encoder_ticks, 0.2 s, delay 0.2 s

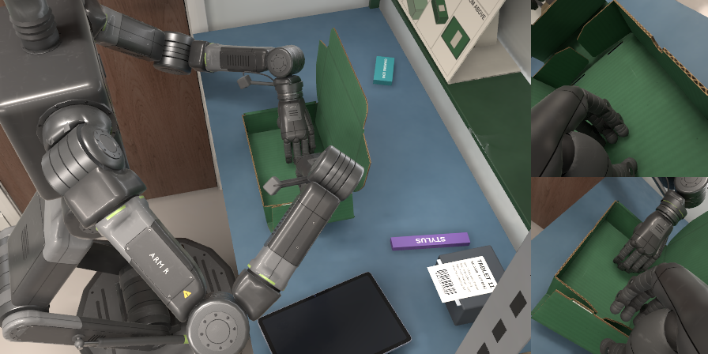R joints 34 52 -21 109 91 -89 -45, 393 -247 142, 1 0 -100, 14 99 0, 28, tips 15 25 124, 21 68 125, 4 68 125, -13 68 122, -28 71 109. L joints 44 12 -46 82 68 -82 -55, 437 -21 17, 0 0 -100, 17 99 0, 25, tips 15 -29 124, 21 -68 125, 4 -69 125, -12 -70 121, -27 -72 109. Torso joints 306. Base. Camera 127 -851 1036, 18 60 -78, 94 -33 -4
2433,2645,1807,3292,3086,1036,1532,28,15,25,124,21,68,125,4,68,125,-13,68,122,-28,71,109,2546,2187,1519,2978,2822,1117,1427,25,15,-29,124,21,-68,125,4,-69,125,-12,-70,121,-27,-72,109,306,0,0,2048

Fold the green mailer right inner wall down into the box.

2240,2698,1987,3191,3270,1088,1310,27,15,26,124,21,68,125,4,68,125,-13,67,122,-27,71,109,2542,2191,1517,2976,2820,1117,1423,38,15,-18,125,21,-72,126,4,-70,125,-12,-70,121,-28,-72,109,305,0,0,2048
